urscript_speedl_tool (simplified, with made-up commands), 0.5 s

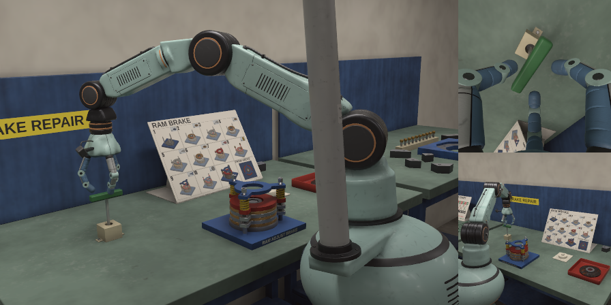R -349 347 1193, -2 100 -2, -66 0 75, 50, tips 0 -33 147, 29 16 146, -29 16 147. Base. Camera 491, -1 21 98, 100 3 0

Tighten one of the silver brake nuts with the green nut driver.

speedl(in_tool([-0.001, 0.000, 0.025, 0.01, 0.01, 0.00]), a=5)
rq_move(165)
set_thumb([0.000, 0.000, 0.000])
set_index([0.000, 0.000, 0.000])
set_middle([0.000, 0.000, 0.000])
set_base([0.000, 0.000, 0.000])
